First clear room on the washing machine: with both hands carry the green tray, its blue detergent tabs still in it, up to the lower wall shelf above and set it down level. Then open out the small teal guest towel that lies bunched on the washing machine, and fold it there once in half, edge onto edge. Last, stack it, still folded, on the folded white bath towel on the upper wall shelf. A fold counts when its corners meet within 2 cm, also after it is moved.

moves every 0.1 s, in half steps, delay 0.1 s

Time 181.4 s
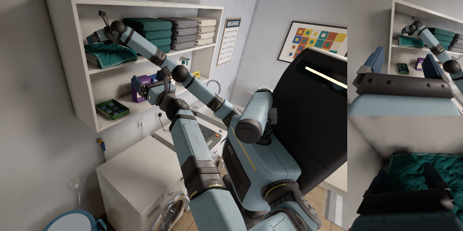C533 R396558515418541540543500590083e517593507 L479562405438473573576500565090e536595278

R559494447506504509500
R561492440505504511500
R562490439505504511500
R562492439506502509500
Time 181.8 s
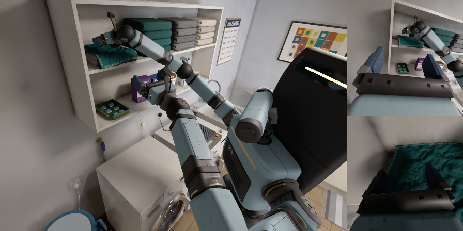C533 R409556503416532544546500589086e523594520 L480562406438473573576500565090e536595278

R564494440506502509500
R570494442505504511503e523486519
R574494443505504511500
R576494444507504510504
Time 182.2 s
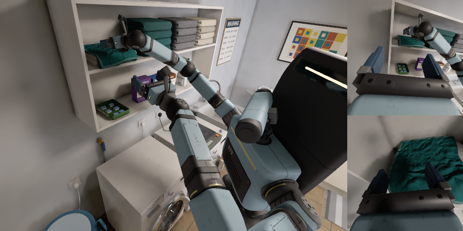C533 R424555490415523547548500587086e528592526 L479562406438473573576500565090e536595278

R574494443506504512500
R574494443506504512500
R572496446507504510500
R565496451506504509500
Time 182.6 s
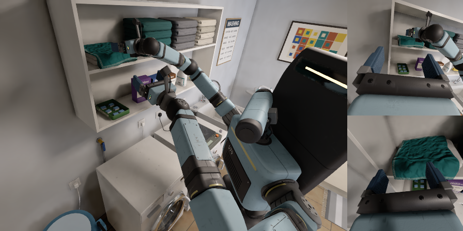C533 R441554478415513550551500586090e532590529 L479562405438473573576500565090e536595278

R550496462504502508500e511482495
R532496474504502505500
R514500488
R502500497
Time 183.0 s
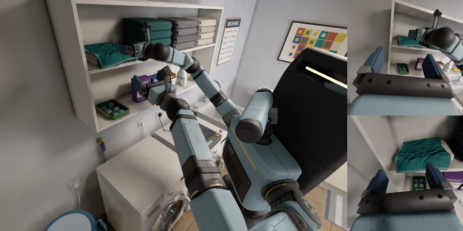C533 R450553470415507552552500585090e534587528 L480562405438472573576500565090e536595278

hold
hold
hold
hold
